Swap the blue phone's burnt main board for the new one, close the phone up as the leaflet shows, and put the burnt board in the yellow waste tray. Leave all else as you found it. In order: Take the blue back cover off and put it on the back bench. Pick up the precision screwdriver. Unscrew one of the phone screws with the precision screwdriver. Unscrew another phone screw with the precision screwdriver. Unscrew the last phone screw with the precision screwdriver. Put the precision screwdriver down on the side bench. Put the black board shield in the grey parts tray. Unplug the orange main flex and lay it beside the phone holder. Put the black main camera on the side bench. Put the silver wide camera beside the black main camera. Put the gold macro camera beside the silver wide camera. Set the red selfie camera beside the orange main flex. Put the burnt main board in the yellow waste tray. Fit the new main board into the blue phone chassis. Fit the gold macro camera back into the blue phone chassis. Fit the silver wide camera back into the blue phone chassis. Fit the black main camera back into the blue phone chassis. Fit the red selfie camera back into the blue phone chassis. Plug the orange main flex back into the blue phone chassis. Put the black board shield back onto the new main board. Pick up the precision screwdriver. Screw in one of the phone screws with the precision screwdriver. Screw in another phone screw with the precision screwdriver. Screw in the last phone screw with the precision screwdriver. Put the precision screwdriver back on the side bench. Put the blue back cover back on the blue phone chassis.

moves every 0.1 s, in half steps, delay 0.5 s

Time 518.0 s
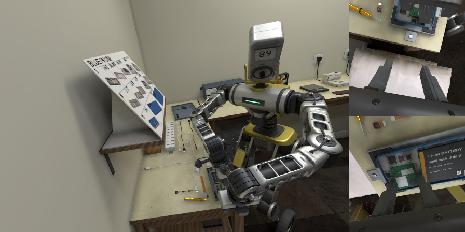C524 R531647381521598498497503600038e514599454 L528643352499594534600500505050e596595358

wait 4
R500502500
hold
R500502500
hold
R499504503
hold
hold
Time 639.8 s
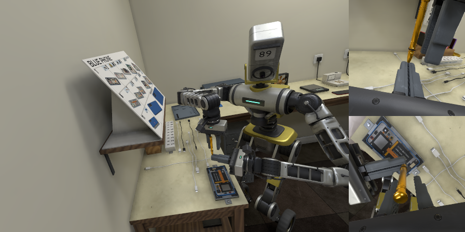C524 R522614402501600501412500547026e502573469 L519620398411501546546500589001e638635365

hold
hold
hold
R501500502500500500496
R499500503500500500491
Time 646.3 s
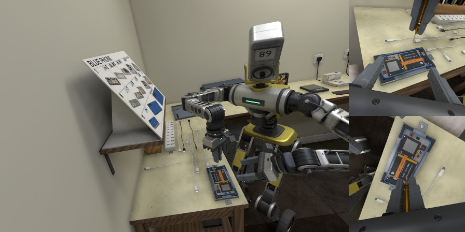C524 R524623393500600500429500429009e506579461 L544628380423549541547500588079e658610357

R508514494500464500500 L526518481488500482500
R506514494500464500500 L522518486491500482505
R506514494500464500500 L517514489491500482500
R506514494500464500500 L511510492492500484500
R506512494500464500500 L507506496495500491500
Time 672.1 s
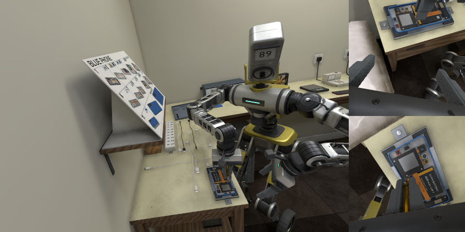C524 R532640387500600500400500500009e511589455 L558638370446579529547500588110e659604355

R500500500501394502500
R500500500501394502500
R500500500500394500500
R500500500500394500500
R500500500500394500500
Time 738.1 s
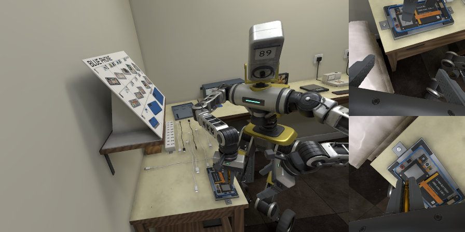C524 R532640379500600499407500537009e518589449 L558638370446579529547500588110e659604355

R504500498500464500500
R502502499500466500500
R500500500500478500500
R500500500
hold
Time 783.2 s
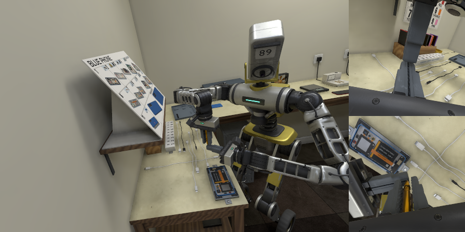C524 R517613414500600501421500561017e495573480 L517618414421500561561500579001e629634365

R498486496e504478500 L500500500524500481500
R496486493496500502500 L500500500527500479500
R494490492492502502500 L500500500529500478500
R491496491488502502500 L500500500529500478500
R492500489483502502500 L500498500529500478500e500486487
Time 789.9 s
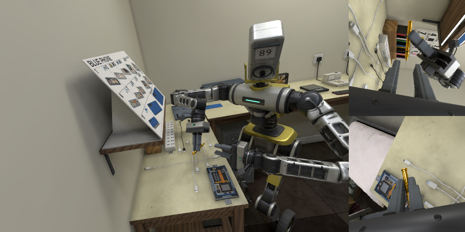C524 R502619415478580444436531570008e488584512 L527618407421500561508401511029e641623358

R484502606511532492500 L515502485477504508504
R485504608510534493500 L513502486477504508500
R482504607509534491500 L511502487477504508505
R479504606509532491500 L510502485479504507500
R479504604506532494500 L510504485479504507504
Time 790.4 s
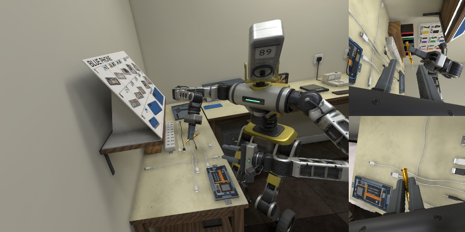C524 R497620444471587461462527588008e492584533 L532618402423507563517406531037e646620358

R475504602504532495500 L511504487477504508500
R474504600503532496500 L510504488477504508504
R473504603504532498500 L508504489479504507500
R470500605504532498500e574512558 L508504489479504507504
R467498604504530498500 L509504491477504508500e506484494
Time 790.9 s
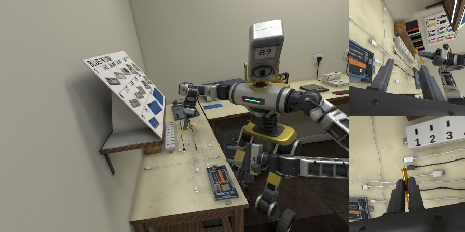C524 R492621473468592477493522597008e504585556 L536619398424515564525417549050e649617357

R468500601504530498500e565514538 L509504491477504508504e505486497
R469502600504532498500 L508504489477504508500
R471502599504532498500 L508506489478504505505
R471502599504530500500 L508504489479504507500
R469502600504530500500e541506512 L508504489479504507504
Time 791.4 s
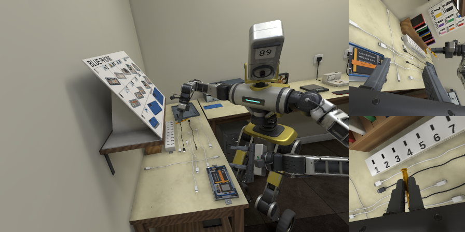C524 R483622502465593489523520595008e525587574 L538620395425524562533431565058e651614356

R465500600505528502500 L508504489477504508500
R464502598507526505500 L508504489477504508504
R465502600508526507500 L508506489479504507500
R463504601507526505500e515502503 L505504488479504507504
R462506599507526505500 L507504487477504508500
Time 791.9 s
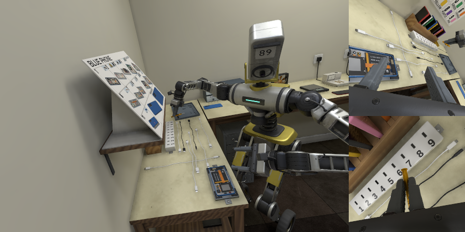C524 R475622530465594502551517585008e540589580 L541621392426532559539449577071e653611356

R462506599507526505500 L510506488477504508504
R463506601507526505500 L510506488479504507500e512482501
R460510599507526505500e486500496 L510506488479504507505
R459514592509526504500 L509506486477504508500
R457514586509524504500 L510506485479504507504
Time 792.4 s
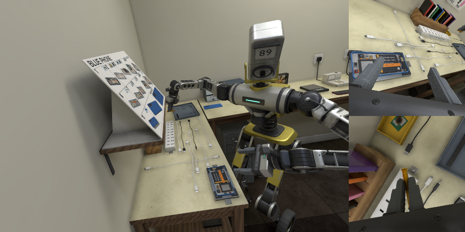C524 R464623558464592517570514570008e546589582 L543623389426539554545470584079e655609356

R456512580510522506500 L512506484479502502500
R456516575510518506500 L512508484481502499504
R454522575510514506500e459504488 L514512484485498490500
R451530574512512505500 L517516482486496482504
R450536567512512505500 L520520482489494479500
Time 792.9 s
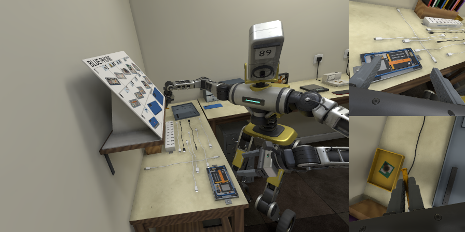C524 R453626584467589532584513552008e542587581 L546624385425545548550492586092e659606356

R453540561512512505500 L519526481489494479504
R457540552511510503500 L521530480489494479500
R463538542509508504500 L521530480490494481504
R470534529506504503500 L521528480490496481500
R477530521 L520524482491496482500
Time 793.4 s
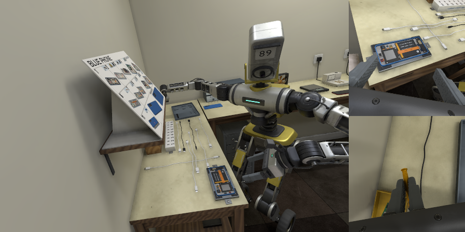C524 R439635607469583547591512539008e530587576 L551629380431562538547499588104e661603356

R483524511 L516518487492496486500
R489518506 L511514492494496489500
R494508501 L505508497
R497502499 L502502499499500498500
hold
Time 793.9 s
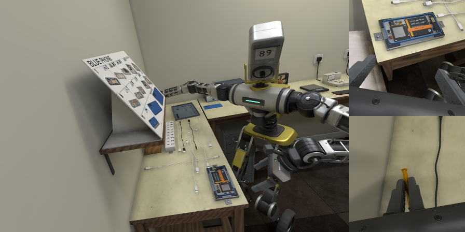C524 R432644617470579553593512535008e517588568 L556636375441575529543500590108e660601355

hold
hold
R500506500
R499510503
R499512503
R500512500
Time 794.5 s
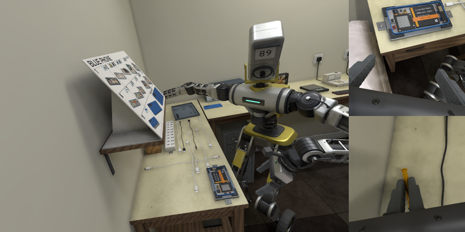C524 R431646618470579553593512535008e514589566 L558638374444579526542500591108e660601355

R499510498
R499508498
R500506500
R500504500
R499504498
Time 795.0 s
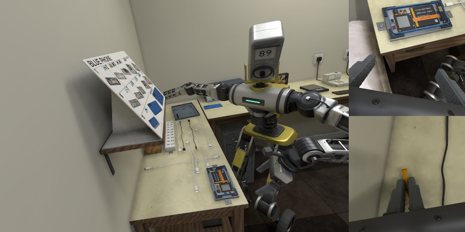C524 R431649618470579553593512535008e513589566 L557638374444579526542500591108e660601355

R499504498
R498504501
R498506501
R500500500
hold
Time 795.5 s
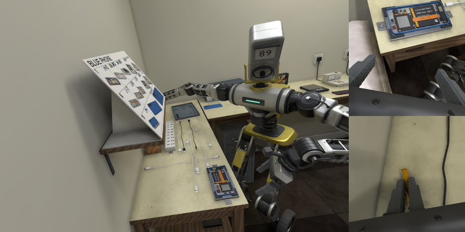C524 R430650618470579553593512535008e513589565 L557638374444579526542500591108e660601355

hold
hold
hold
hold
hold
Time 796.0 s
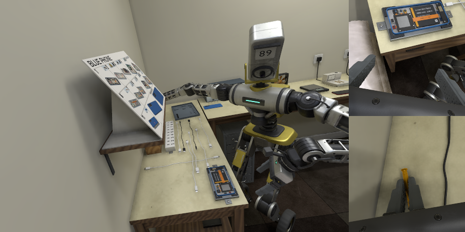C524 R430651618470579553593512535008e512590565 L557638374444579526542500591108e660601355

hold
R500500500500500500515
R500500500500500500503
hold
R501502502500500500504
R500500500500500500507
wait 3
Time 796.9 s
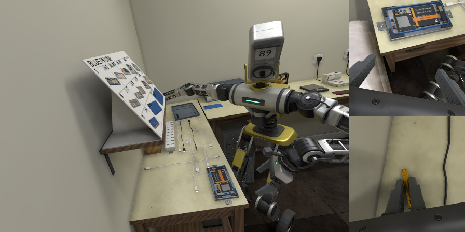C524 R430651618470579553593512535011e512590565 L557638374444579526542500591108e660601355

R503492501
R504484498
R504474495
R509466491496496497500
R531456486489488492500
R554450478484478488500
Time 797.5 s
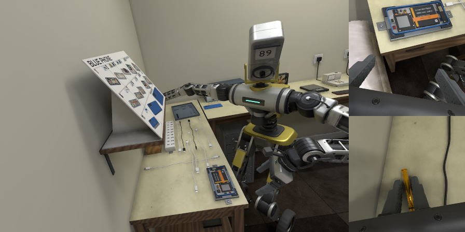C524 R430650618470579553593512535018e513589565 L557638374444579526542500591108e660601355

R564456475484472486500
R560472473485470485507
R553486472488468486500
R549494474492466486508e547504520
R546496476494466485500
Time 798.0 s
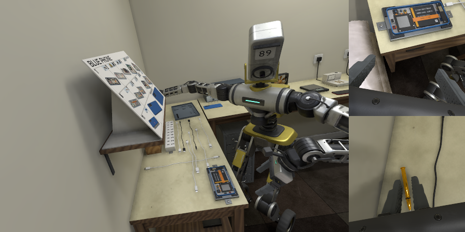C524 R437639615470584545590510543018e524587573 L557638374444579526542500591108e660601355

R541498476492466486507
R539498475492466486500
R537498476493466488508
R536498474495468487500
R536500474495468487508
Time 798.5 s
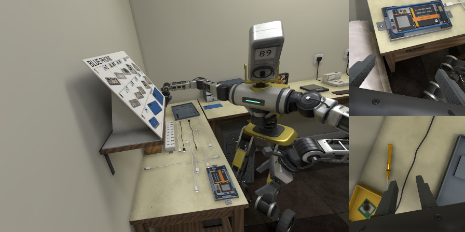C524 R452635608471592527574503567033e539587580 L558638374444579526542500591108e660602355

R536500474493466488500
R536498474493466488507e518506504
R540498474495466487500
R542500473495466487508
R545500474499466489500
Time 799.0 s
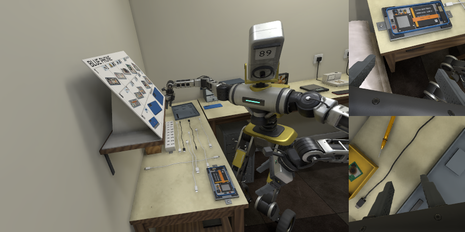C524 R463634601476596514549500587056e547586582 L557638374444579526542500591108e660601355

R548502475500466491508
R550506471500466491500
R551508468500466491507e535504502
R548508467500464491500
R548510467500464491508
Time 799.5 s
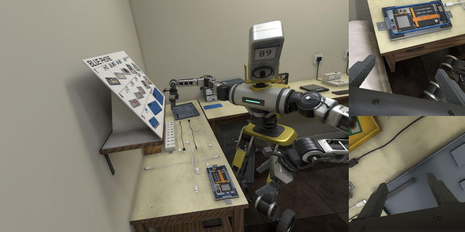C524 R474634593484599504517499599071e554586583 L557638374444579526542500591108e660601355

R550512467502466490500
R552512466500466491507e535504497
R550512467500468491500
R546512471501470493503
R535510477500476496500
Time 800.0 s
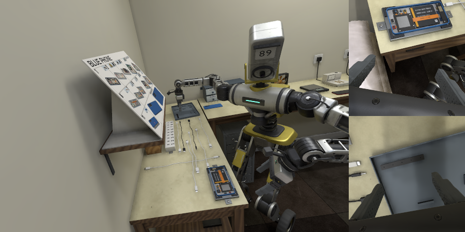C524 R488636585492600500483498598094e565586584 L557638374444579526542500591108e660601355

R525508482500484496500
R513506491500492496500
R505502497
hold
hold
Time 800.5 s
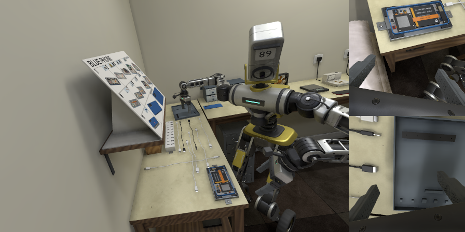C524 R501639577499600500455499589104e574585583 L558638374444579526542500591108e660602355

B500500499
B500500492
B500500479
L498500501 B500500463
R501500502 B500500450
B500500440
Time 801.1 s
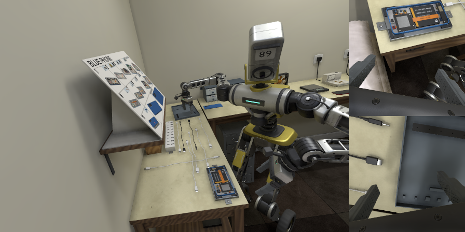C524 R503640575500600500452500588104e575585583 L557638374444579526542500591108e660602355

R501500502 B500500434
B500500431
L498500501 B500500432
B500500436
L500500500 B500500443
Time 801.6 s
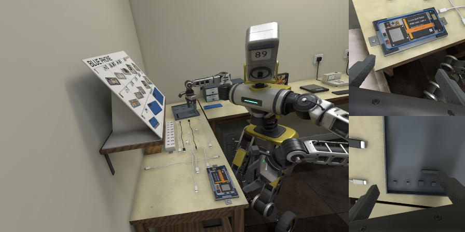C524 R517640588501600500464500593104e592585586 L545638381448579533553500585108e641602348

B500500453
L502500499 B500500467
R499500498 B500500482
hold
R497500499 L501500497
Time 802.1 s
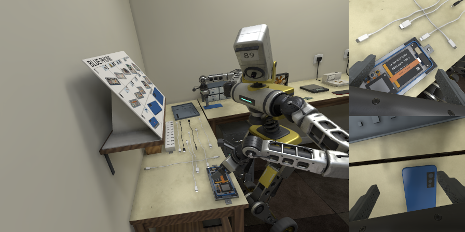C524 R552640609500600500491500600104e620585587 L521638402459579546575500567108e608602344

hold
hold
hold
R500514500500500500503
R499528503500500500494
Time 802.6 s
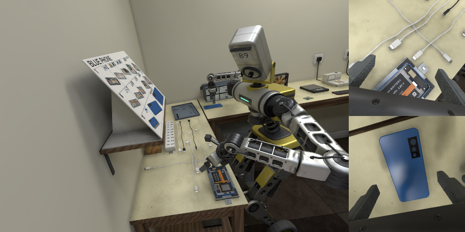C524 R561640612500600500497500600104e628585586 L517638407462579549579500562108e600602344

R499536503
R499538503501498502492
R501532502
R503526501500500500496
R502520499e501512502
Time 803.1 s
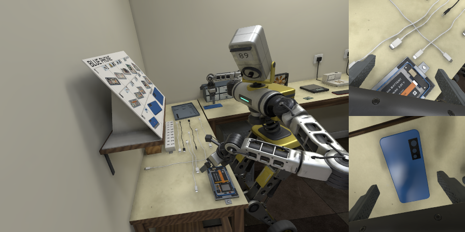C524 R560642612501600500497500600107e627585586 L517638407462579549579500562108e600602344

R500514500
R500508500
R498504501
hold
R500500500500500500503
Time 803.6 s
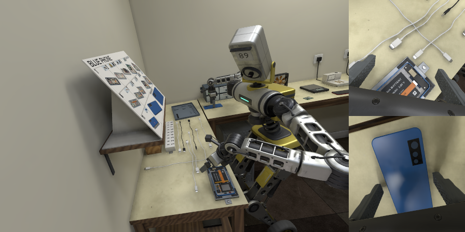C524 R561651612500600500496500600090e627588586 L517638407462579549579500562108e600602344

hold
hold
R500500500500500500495
hold
hold
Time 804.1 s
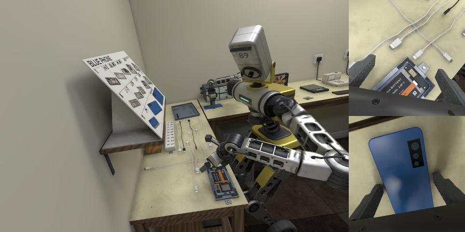C524 R560652612500600500496500600090e627588586 L517638407462579549579500562108e600602344

hold
R500500500500500500493
hold
R500500500500500500493
hold
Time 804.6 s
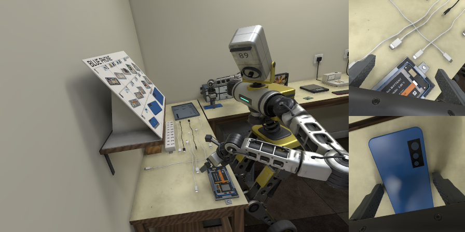C524 R560652612500600500496500600088e627588586 L517638407462579549579500562108e600602344

hold
hold
R500500500500500500493
R500500500500500500504
hold
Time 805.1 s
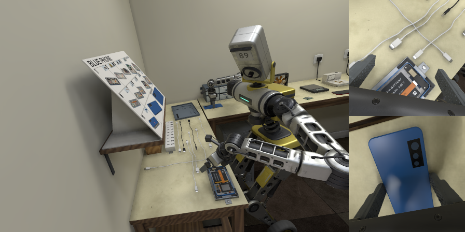C524 R560652612500600500496500600078e627588586 L517638407462579549579500562108e600602344

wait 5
R500496500
R500488500
R499476498
R494466497
R486456496
R481450494
R479454495e485494510
R482464496
R490480498
R497494499
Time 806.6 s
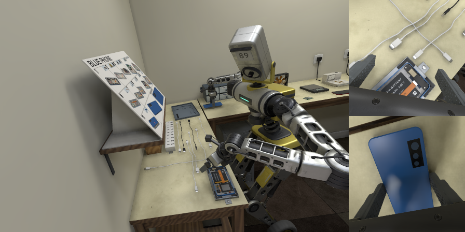C524 R559645612500600500496500600078e626586586 L517638407462579549579500562108e600602344

hold
hold
hold
B500500501
B500500508
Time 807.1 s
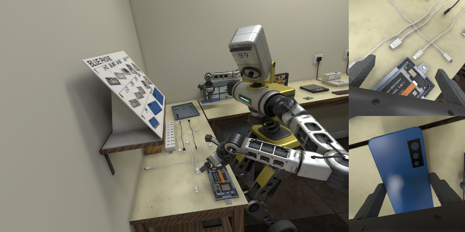C524 R555637611500600500496500600078e624584588 L517638407462579549579500562108e600602344

B500500522
R499498498 B500500537
R497498499 L501500497 B500500549
R497500499 B500500559
B500500566
B500500570
B500500569
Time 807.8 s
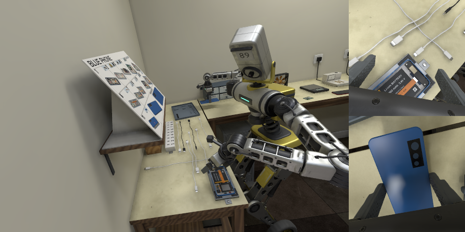C524 R549637608500600500492500600078e617584589 L520638403460579547576500565108e608602344

B500500565
B500500558
B500500549
B500500536
R501500502 B500500521
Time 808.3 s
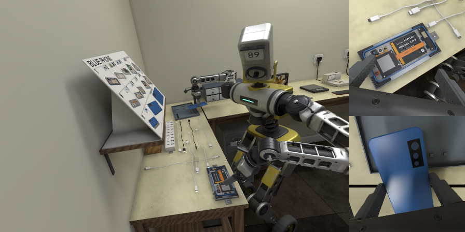C524 R518637590500600500468500595078e587584588 L540638384450579536558500582108e641602348

hold
R501500502 L498500501
hold
hold
hold
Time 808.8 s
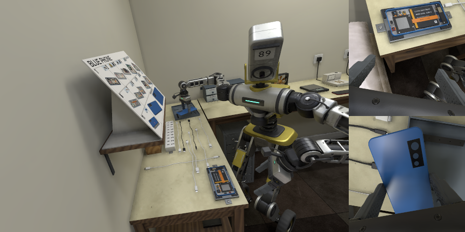C524 R498637571500600500451500587078e568584583 L558638373444579526542500591108e661602356

R498498474500494500500
R495494444500488500500
R494492417500484500500
R496492403500482500500e460500501
R496494398500480500500
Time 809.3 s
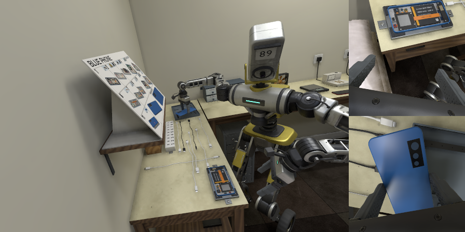C524 R498637571500600500450500587078e569584583 L558638373444579525541500591108e661602356

R497494400498480501500
R498496399497480499500e434502495
R497498397499480498500
R497498397500480500500
R500498398498480501500
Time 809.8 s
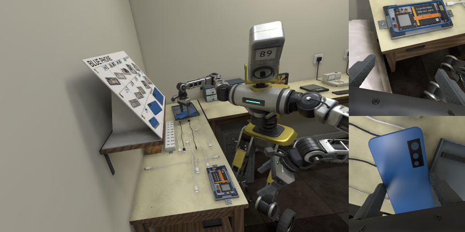C524 R497635551500600501439499579078e560583583 L558638373444579525541500591108e661602356

R504496401498480501500
R505498402500480500500
R506500401500480500500
R508502400499480498500
R513502400499480498500
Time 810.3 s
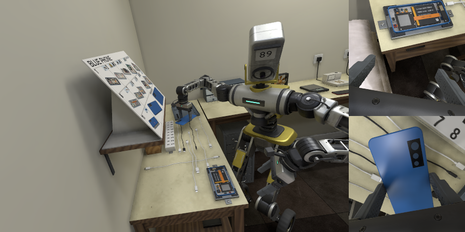C524 R496634523500600501425499566078e537584579 L558638373444579525541500591108e661602356

R512504399498480501500e413512417
R513504398498480501500
R515504397498480501500e429508400
R515504397500480500500
R516502398500480500500
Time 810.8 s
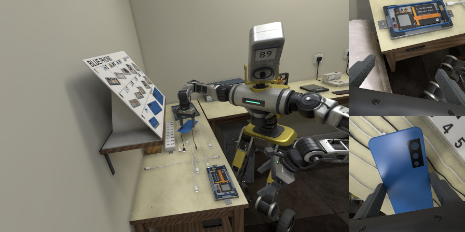C524 R498634495500600501414500550078e510588563 L558638373444579525541500591108e661602356

R517504405498480501500
R519504408498480501500
R520504410499482498500e482500403
R522502409500486500500
R525504410498488501500
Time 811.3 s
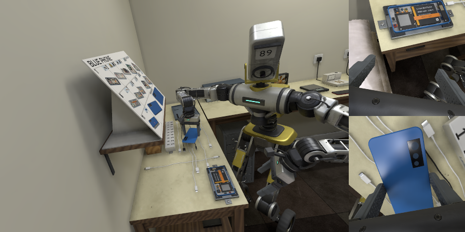C524 R503635466500600501405500533078e492591533 L558638373444579525541500591108e661601356

R527508411498488501500
R526508409498490501500
R528508408498490501500
R530508412499488498500
R530508416499488498500
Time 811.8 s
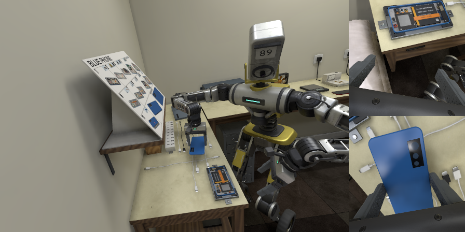C524 R510636438500600501401500515078e488592506 L558638373444579525541500591108e661601356

R529510423498490501500
R527510431498490501500
R523510440498490501500
R519512447498492501500
R516514453
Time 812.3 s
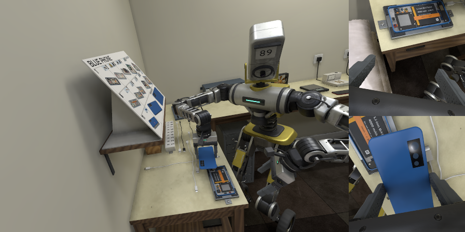C524 R517638416500600501400500506078e493593480 L558638373444579525541500591108e661601356

R512518459500498500500
R507518471500498500500
R502516483
R500512491
R501510497
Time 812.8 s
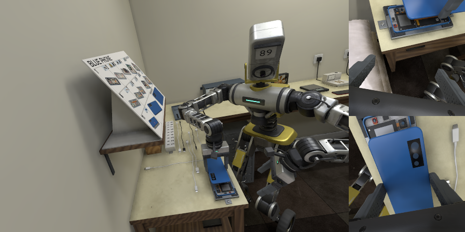C524 R524641398500600500400500497078e502593465 L558638373444579525541500591108e661601356

R502506499
R500504500
hold
hold
hold
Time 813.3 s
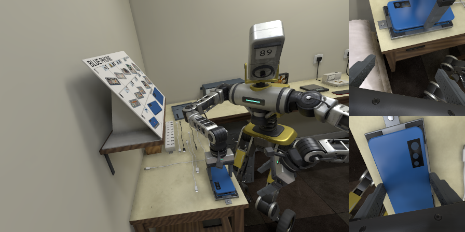C524 R525646392500600500400500496078e505595461 L558638373444579525541500591108e661601356

hold
R498502501
R497504499
hold
R500502500
R501502502
R500502500
